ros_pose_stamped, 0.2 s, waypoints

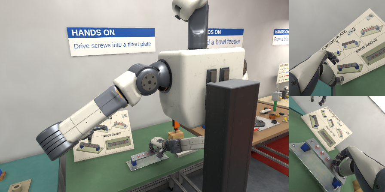R 395 34 80, 52 2 -85, 81 29 50, 3, tips 15 37 124, 23 55 125, 6 56 125, -9 41 63, -21 40 56. L 559 397 195, 42 -3 -91, -90 7 -42, 50, tips 15 -14 124, 23 -79 126, 6 -79 125, -10 -40 66, -21 -39 59. Base. Camera -455 463 701, 88 -40 -26, -43 -90 -5
right_pose: {position: {x: 0.3952, y: 0.0342, z: 0.0800}, orientation: {x: 0.571, y: 0.775, z: 0.167, w: 0.213}}
right_gripper: {position: 0.0033}
right_thumb: {thumb_x: 0.0149, thumb_y: 0.0372, thumb_z: 0.1240}
right_index: {index_x: 0.0233, index_y: 0.0554, index_z: 0.1253}
right_middle: {middle_x: 0.0059, middle_y: 0.0556, middle_z: 0.1249}
right_ring: {ring_x: -0.0095, ring_y: 0.0409, ring_z: 0.0626}
right_little: {little_x: -0.0211, little_y: 0.0398, little_z: 0.0565}
left_pose: {position: {x: 0.5592, y: 0.3967, z: 0.1946}, orientation: {x: -0.663, y: 0.717, z: -0.157, w: 0.149}}
left_gripper: {position: 0.0500}
left_thumb: {thumb_x: 0.0148, thumb_y: -0.0141, thumb_z: 0.1242}
left_index: {index_x: 0.0232, index_y: -0.0791, index_z: 0.1256}
left_middle: {middle_x: 0.0060, middle_y: -0.0791, middle_z: 0.1250}
left_ring: {ring_x: -0.0097, ring_y: -0.0404, ring_z: 0.0660}
left_little: {little_x: -0.0213, little_y: -0.0390, little_z: 0.0594}
base: {forward: 0.0000, left: 0.0000, turn_left: 0.000}

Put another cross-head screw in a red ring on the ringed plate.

right_pose: {position: {x: 0.3960, y: 0.0360, z: 0.0800}, orientation: {x: 0.571, y: 0.775, z: 0.167, w: 0.213}}
right_gripper: {position: 0.0010}
right_thumb: {thumb_x: 0.0151, thumb_y: 0.0394, thumb_z: 0.1241}
right_index: {index_x: 0.0229, index_y: 0.0539, index_z: 0.1251}
right_middle: {middle_x: 0.0059, middle_y: 0.0550, middle_z: 0.1248}
right_ring: {ring_x: -0.0095, ring_y: 0.0410, ring_z: 0.0626}
right_little: {little_x: -0.0211, little_y: 0.0399, little_z: 0.0570}
left_pose: {position: {x: 0.5595, y: 0.3960, z: 0.1948}, orientation: {x: -0.663, y: 0.717, z: -0.157, w: 0.149}}
left_gripper: {position: 0.0502}
left_thumb: {thumb_x: 0.0147, thumb_y: -0.0141, thumb_z: 0.1242}
left_index: {index_x: 0.0232, index_y: -0.0789, index_z: 0.1256}
left_ring: {ring_x: -0.0098, ring_y: -0.0404, ring_z: 0.0655}
left_little: {little_x: -0.0207, little_y: -0.0382, little_z: 0.0588}
base: {forward: 0.0000, left: -0.0007, turn_left: 0.000}
